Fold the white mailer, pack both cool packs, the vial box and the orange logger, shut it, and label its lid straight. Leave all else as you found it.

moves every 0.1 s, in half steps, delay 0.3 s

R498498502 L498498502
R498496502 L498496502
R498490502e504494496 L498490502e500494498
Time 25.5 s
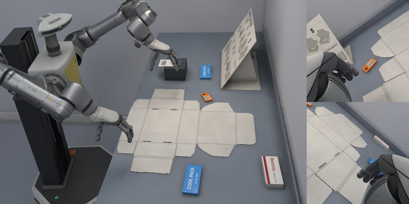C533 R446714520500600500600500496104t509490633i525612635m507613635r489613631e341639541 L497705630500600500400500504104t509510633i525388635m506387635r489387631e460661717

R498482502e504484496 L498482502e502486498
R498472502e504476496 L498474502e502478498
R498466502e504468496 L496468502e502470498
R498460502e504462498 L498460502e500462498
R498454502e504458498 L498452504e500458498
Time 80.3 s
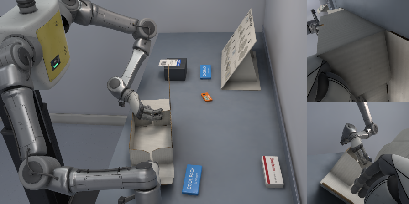C533 R477734482500587550501450587029t514524634i525568636m507571635r489570631e398691454 L488730570593536498503496600000t517457634i524443635m507444636r489457627e475670666

Ri500494500m500495500r500495500 Lt502479491
R500498502500498500500i500494500m500495500r500495500 Lt502479491
Ri500495499m500495500r500495500 Lt502479491
R500488506494500500500m500495500r500495500 Lt502479491
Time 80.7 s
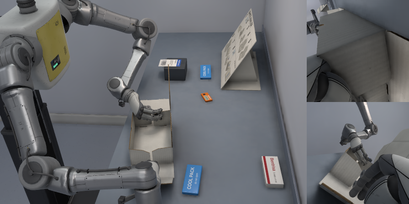C533 R477734482500587550501450587023t514524634i525561636m507566635r489564631e398691454 L488730570593536498503496600000t517457634i524443635m507444636r489457627e475670666

R498472512486500500500m500495500r500495500 Lt502479491
R500456518478500500500m500495500r500497500 Lt502479491
R499448524474500499500t501506500i499500500m500500499r500497500 Lt502479491
R499446534472500499500t501513498i499496499m500500499r500497500 Lt502479491
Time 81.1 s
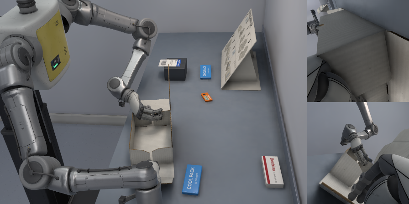C533 R477733482500587549501451587017t514524634i525555635m507560635r489558631e398691454 L488730570593536498503496600000t517457634i524443635m507444636r489457627e475670666

R499446542470500499500t502519496i498493497m500499498e500472478 Lt502479491
R499448550468500499500t502520494i498491496m500497498 Lt502479491
R499452558468500499500t501515495 Lt502479491
R499460562470500499500t501514496i498492497m500496499r500499500 Lt502479491
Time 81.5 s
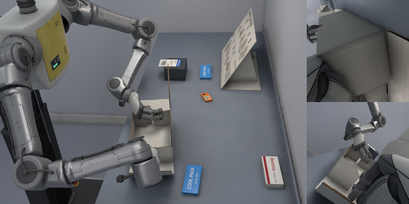C533 R477724486500595532501468595011t515528634i524554635m507557634r489554632e395687450 L488730570593536498504496600000t517457634i524443635m507444635r489457626e475670666

R499466562472500501500t500513497i498490497 Lt502479491
R499474562474500499500t500513496i498489496m500497500 Lt502479491
R499480558476500499500t501515496i498488495m499496500r500498499 Lt502479491
R499488542484500500500t501516495r500499500 Lt502479491
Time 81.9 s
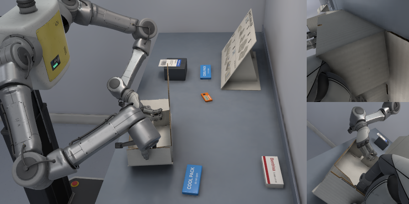C533 R477714497500600506501494600000t516537632i523551634m507553632r489553632e400681447 L488730570593536498503496600000t517457634i524443635m507444635r489457626e475670666

R500494520t501517495 Lt502479491
Rt501519494 Lt502479491
R498500502t502519494 Lt502479491
Rt502519494 Lt502479491
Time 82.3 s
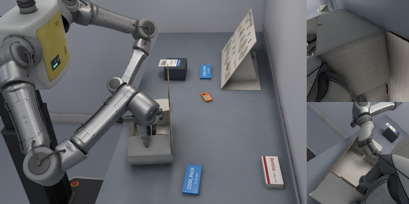C533 R477710506500600491501509600000t516535633i527549634m506550633r489551632e406680449 L488730570593536499503496600000t517457634i524443635m507444635r489457627e475670666

Rt501517495 Lt502479491
Rt501508498i497496498m500499500 Lt502479491
Rt500500499i500501500m500501500 Lt502479491
Rt500500499r500501500 Lt502479491
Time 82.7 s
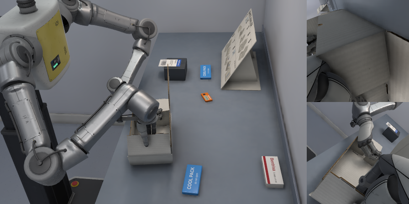C533 R477710507500600491501509600000t516535634i527549634m506550633r489551632e406680449 L488730570593536499503496600000t517457634i524443635m507444636r489457627e475670666

Rt500501500m500502500 Lt502479491
Rt500501500i502503501r500502500 Lt502479491
Rt500501500i502505502m500502500r500503500 Lt502479491
Rt500497500i503511502m500507501r500507500 Lt502479491
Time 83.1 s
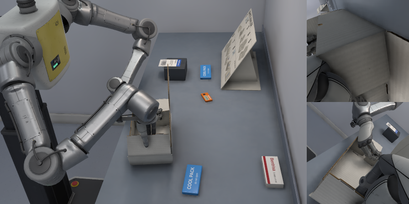C533 R477710507500600492501508600002t515531634i526548633m506551633r489552632e406680449 L488730570593536499503496600000t517457634i524443635m507444636r489457627e475670666

Rt499493500i501519501m500515502r500513500 Lt502479491
Rt498489499i500517500m500516501r500515500 Lt502479491
Rt498487499i499517501m501516501r500516500 Lt502479491
Rt498488499i499514501m501513501r500510500 Lt502479491
Rt499491499i498509500r500509500 Lt502479491
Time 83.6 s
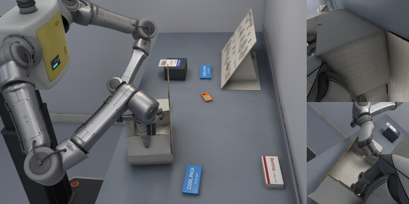C533 R477710507500600492501508600021t514525634i528562635m506563635r489563632e406680449 L488730570593536499503496600000t517457634i524443635m507444636r489457627e475670666

Lt502479491
Rt500499500 Lt502479491
Rt500502501 Lt502479491
Rt501504501 Lt502479491
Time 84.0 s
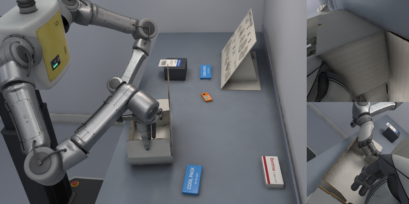C533 R477710507500600492501508600051t512510633i526578635m507578636r489578632e406680449 L488730570593536499503496600000t517457634i524443635m507444635r489457627e475670666

Rt501505501 Lt502479491
Rt501506500 Lt502479491
Rt501506500 Lt502479491
Rt501506500 Lt502479491
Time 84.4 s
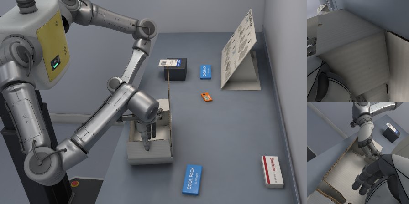C533 R477710507500600492501508600051t512511634i525578635m507579636r489579632e406680449 L488730570593536499503496600000t517457634i524443635m507444636r489457627e475670666

Lt502479491
Lt502479491
Rt500503500 Lt502479491
Lt502479491
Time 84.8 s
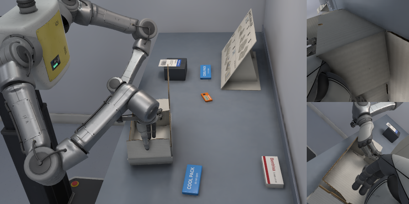C533 R477710507500600492501508600047t513515634i525578635m507579636r489579632e406680449 L488730570593536499503495600000t517457634i524443635m507444636r489457627e475670666

Lt502479491
Lt502479491
Lt502479491
Lt502479491
Lt502479491
Lt502479491
Lt502479491
Rt500501500 Lt502479491
Lt502479491
Lt502479491
Lt502479491
Lt502479491
Lt502479491
Lt502479491
Lt502479491
Lt502479491
Rt500500501 Lt502479491
Lt502479491
Lt502479491
Lt502479491
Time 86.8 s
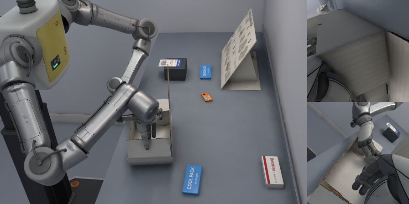C533 R477710507500600492501508600046t513516634i525578635m507579636r489579632e406680449 L488730570593536499503495600000t517457634i524443635m507444636r489457627e475670666

Lt502479491
Lt502479491
R500496492504500500500t500501499 Lt502479491
R501492476510500500500 Lt502479491
R501482450518500500500 Lt502479491
R504472422526500501500 Lt502479491
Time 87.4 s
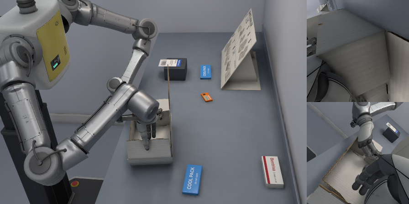C533 R477710506500600492501508600047t513516635i525578635m507579636r489579632e405680449 L488730570593536499503495600000t517457634i524443635m507444636r489457627e475670666

R504474402532500501500e470486479 Lt502479491
R502486396534500501500e476494487 Lt502479491
R500502396532500501500t500501500 Lt502479491
R500514398532500501500 Lt502479491
